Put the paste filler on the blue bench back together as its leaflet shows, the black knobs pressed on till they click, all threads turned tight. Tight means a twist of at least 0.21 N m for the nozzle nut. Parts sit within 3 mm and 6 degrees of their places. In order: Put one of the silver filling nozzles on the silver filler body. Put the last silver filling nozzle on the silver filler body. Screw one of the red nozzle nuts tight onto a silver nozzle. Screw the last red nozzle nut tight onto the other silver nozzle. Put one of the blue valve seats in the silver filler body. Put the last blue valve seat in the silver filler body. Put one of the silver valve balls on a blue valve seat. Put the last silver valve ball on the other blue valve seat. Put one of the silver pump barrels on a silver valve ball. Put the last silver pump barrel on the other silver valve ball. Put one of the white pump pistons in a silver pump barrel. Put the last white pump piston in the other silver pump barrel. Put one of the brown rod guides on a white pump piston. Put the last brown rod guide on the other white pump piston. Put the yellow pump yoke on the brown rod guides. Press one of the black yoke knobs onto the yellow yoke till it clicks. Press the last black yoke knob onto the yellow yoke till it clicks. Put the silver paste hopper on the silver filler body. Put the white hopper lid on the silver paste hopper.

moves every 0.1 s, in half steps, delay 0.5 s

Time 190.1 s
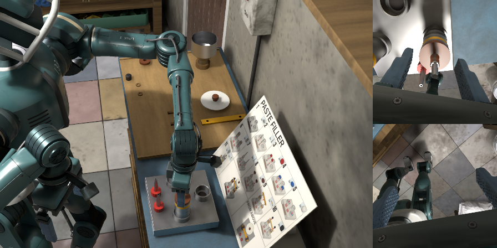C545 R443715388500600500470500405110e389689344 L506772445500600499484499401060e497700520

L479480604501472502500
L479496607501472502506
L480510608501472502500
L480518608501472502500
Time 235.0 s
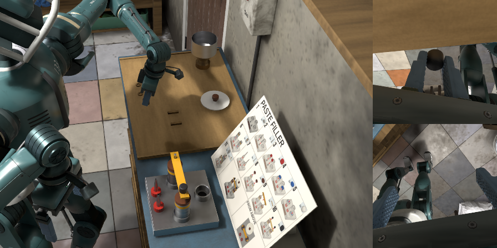C545 R443716388500600500470500405110e389689344 L478779544480598504483500401023e451706601

L533464399
L536466400
L536466400
L533468399e549476408
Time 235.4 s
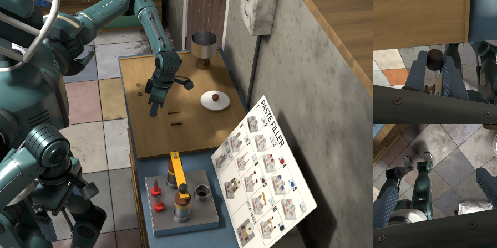C545 R443716388500600500470500405110e390690344 L485771522479598503483500401023e472699586

L533472399e541476406
L534480404
L524504428
L516524457
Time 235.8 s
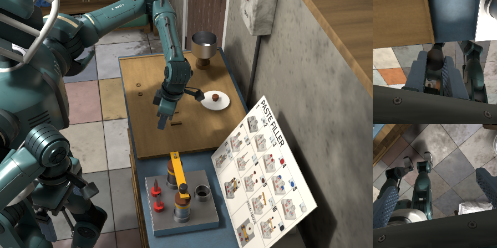C545 R443715388500600500470500405110e390690344 L492764500479598503483499401023e487694567

L507522483
hold
hold
hold
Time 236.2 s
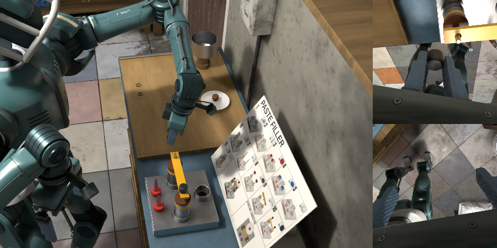C545 R443716388500600500470500405110e389690344 L499758479479598503483499401023e494691549

hold
L503504500
L504508502
L504512502
